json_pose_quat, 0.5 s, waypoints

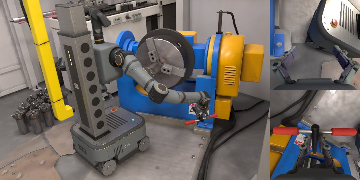R 430 -482 311, 32 32 -89, -84 52 -12, 21. L 209 280 256, -10 -75 -65, -87 -24 42, 106. Camera -794 -1306 1267, 57 69 -45, 74 -67 -8
{"right": {"position": [0.430, -0.482, 0.311], "rotation": [0.226, -0.484, 0.843, 0.059], "gripper": 0.021}, "left": {"position": [0.209, 0.280, 0.256], "rotation": [0.382, 0.769, -0.482, 0.173], "gripper": 0.106}}

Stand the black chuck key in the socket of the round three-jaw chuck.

{"right": {"position": [0.535, -0.503, 0.487], "rotation": [0.317, -0.647, 0.689, -0.070], "gripper": 0.000}, "left": {"rotation": [0.381, 0.769, -0.482, 0.174]}}
